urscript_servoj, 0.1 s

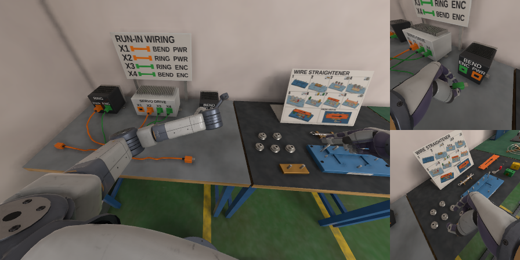R joints 40 81 -27 129 64 -68 109, 514 -307 221, 36 60 -71, 70 -68 -21, 23, tips 15 20 124, 15 73 125, 6 43 74, -10 40 66, -22 39 60. L joints 58 24 -65 99 9 -99 131, 654 111 87, 56 -25 -79, -43 -90 -2, 3, tips 15 -35 123, 16 -61 124, 7 -45 62, -10 -43 56, -22 -41 51. Torso joints 687. Base. Head 17 46. Camera 127 24 540, 67 21 -72, 29 -96 0
servoj([0.7004, 1.4131, -0.4784, 2.2451, 1.1172, -1.1928, 1.9051]) # right
rq_move(195) # right
set_thumb([0.015, 0.020, 0.124]) # right
set_index([0.015, 0.073, 0.125]) # right
set_middle([0.006, 0.043, 0.074]) # right
set_ring([-0.010, 0.040, 0.066]) # right
set_little([-0.022, 0.039, 0.060]) # right
servoj([1.0037, 0.4231, -1.1359, 1.7359, 0.1602, -1.7330, 2.2855]) # left
rq_move(247) # left
set_thumb([0.015, -0.035, 0.123]) # left
set_index([0.016, -0.061, 0.124]) # left
set_middle([0.007, -0.045, 0.062]) # left
set_ring([-0.010, -0.043, 0.056]) # left
set_little([-0.022, -0.041, 0.051]) # left
set_torso([0.687])
set_base([0.000, 0.000, 0.0000])
set_head([0.2993, 0.7988])

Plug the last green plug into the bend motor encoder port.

servoj([0.6992, 1.4142, -0.4786, 2.2440, 1.1176, -1.1905, 1.9044]) # right
servoj([1.0160, 0.3755, -1.1426, 1.6739, 0.1380, -1.8006, 2.3461]) # left
rq_move(255) # left
set_thumb([0.020, -0.067, 0.106]) # left
set_index([0.022, -0.029, 0.108]) # left
set_ring([-0.010, -0.043, 0.055]) # left
set_little([-0.021, -0.041, 0.051]) # left
